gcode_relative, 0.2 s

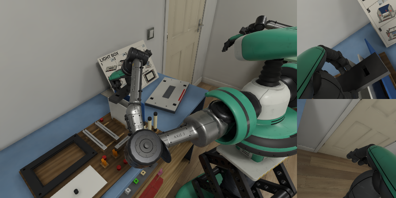R 445 -305 1132, 0 0 -100, 100 0 0, 96, tips 15 -12 123, 21 106 124, 4 106 125, -13 107 122, -28 104 102. L 425 432 1106, 0 0 -100, -87 -49 0, 37, tips 15 -19 124, 24 -72 125, 7 -72 125, -10 -42 56, -22 -42 51. Base. Camera -211 638 1554, 70 -38 -60, -48 -88 -1

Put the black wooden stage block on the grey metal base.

T2 G91 G1 X13.1 Y-41.0 Z1.4 A-0.4 B0.0 C0.9 S23.0
